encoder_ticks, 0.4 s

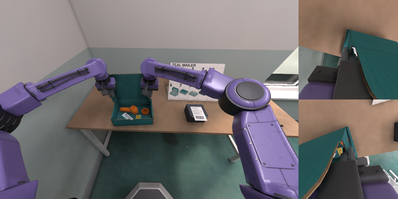R joints 113 8 72 69 -46 -94 91, 595 4 197, 21 1 -98, -8 -100 -2, 6. L joints 112 47 75 90 -53 -99 79, 590 239 197, 21 1 -98, 11 -99 2, 7. Torso joints 693. Base. Head 1 45. Camera 132 1 612, 71 1 -70, 1 -100 0
3331,2142,2870,2831,1527,977,3079,6,3328,2580,2898,3073,1446,922,2945,7,693,0,0,2048,2056,2557

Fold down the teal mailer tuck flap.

3393,2208,2797,3112,1247,1175,3319,0,3323,2708,2868,3333,1147,1093,3127,0,694,0,0,2048,2056,2556
